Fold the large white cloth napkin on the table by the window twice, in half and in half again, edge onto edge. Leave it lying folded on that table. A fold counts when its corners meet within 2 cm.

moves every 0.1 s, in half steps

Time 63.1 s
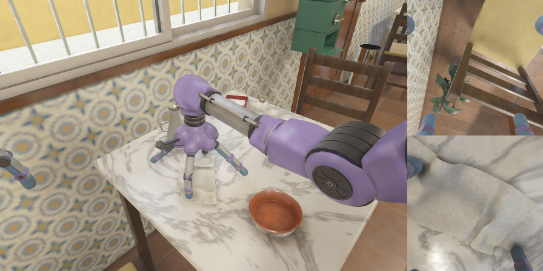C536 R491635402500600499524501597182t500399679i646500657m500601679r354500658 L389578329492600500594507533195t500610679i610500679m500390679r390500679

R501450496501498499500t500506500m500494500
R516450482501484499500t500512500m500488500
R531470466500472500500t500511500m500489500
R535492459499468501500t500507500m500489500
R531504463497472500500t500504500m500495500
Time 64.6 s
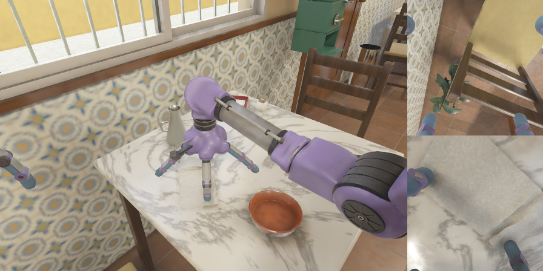C536 R498633393500600500500500600145t500417679i643500660m500582679r354500658 L389578329492600500594507533195t500610679i610500679m500390679r390500679

R500516500
R500512500i503500497
R503510500
R503506500m500501500
hold
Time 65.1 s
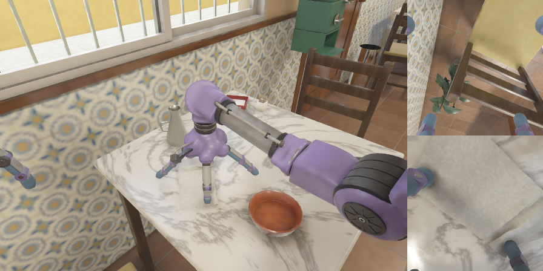C536 R498635393500600501500499600145t500417679i643500660m500582679r354500658 L389578329493600500594507533195t500610679i610500679m500390679r390500679

Ri504500496
hold
Rt500494501m500507500
R501504501t500485500m500517499
R500504503t500484500m500518499
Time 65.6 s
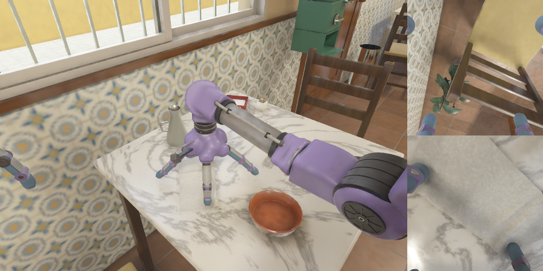C536 R498635393500600500500500600166t500407679i643500660m500593679r354500658 L389578329492600500594507533195t500610679i610500679m500390679r390500679

R500504503t500488499m499514499
R500504503t500492499m499508499
R502504504t500496499
R500504506m500504499
Rt500502500i503500497m500502500
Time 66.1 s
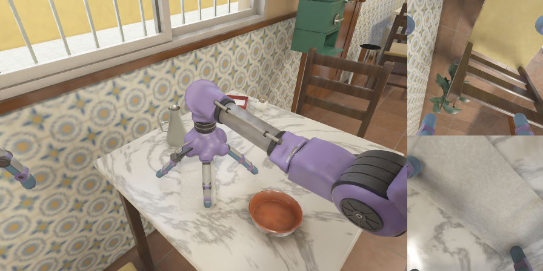C536 R498636394500600500500500600181t500399678i643500660m500600679r354500658 L389578329492600500594507533195t500610679i610500679m500390679r390500679

R500502503t500510501i501500499m500491502r502500502
R502502504t500518502i498500502m500479503r507500506
R500504506t500524502i495500504m500467503r508500506
Rt500520501i493500506m500471501r508500506
Rt500510500i492500506m500485500r508500506
